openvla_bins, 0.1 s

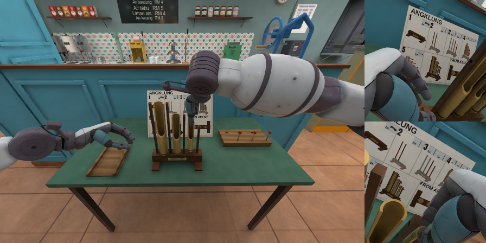R 40 -2 532, -3 83 56, 12 -56 82, 0, tips 22 45 153, 26 65 154, 9 56 80. L -225 86 503, 83 47 31, 1 55 -84, 20, tips 21 -38 153, 30 -78 154, 5 -78 155. Base. Head 0 33. Camera 522, 0 -84 -55

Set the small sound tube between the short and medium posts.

128 129 128 128 128 128 0 128 128 128 128 128 128 128 128 128 128 128 128 128 128 128 43 128 128 128 128 128 128 128 128 128 128 128 128 128 128
